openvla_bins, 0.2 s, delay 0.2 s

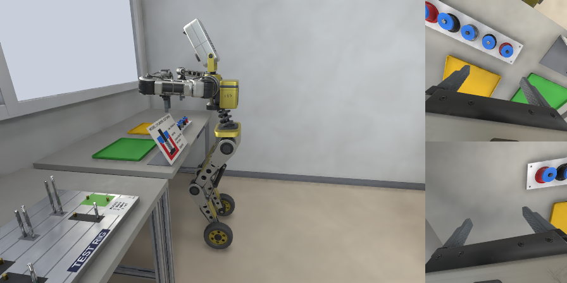R -247 -358 1796, 0 94 34, -5 34 -94, 110. L -287 -213 1407, 0 94 35, 6 34 -94, 110. Base. Camera 449, 0 -94 -34

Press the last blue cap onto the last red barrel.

128 128 128 128 128 128 255 128 128 128 128 128 128 255 128 128 128
